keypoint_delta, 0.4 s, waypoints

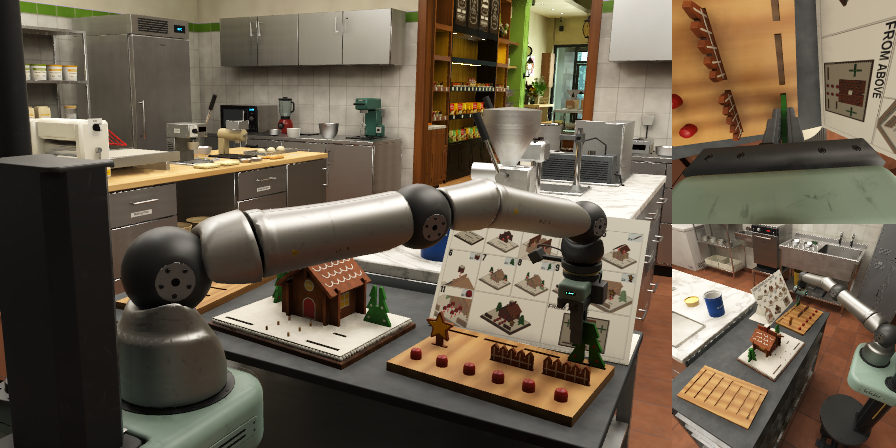R 461 451 1167, 7 99 9, 60 -11 79, 8. Base. Camera 525, 0 20 98, 100 -1 0

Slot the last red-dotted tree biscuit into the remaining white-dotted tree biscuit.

R481450501492500497504500499 B501500500
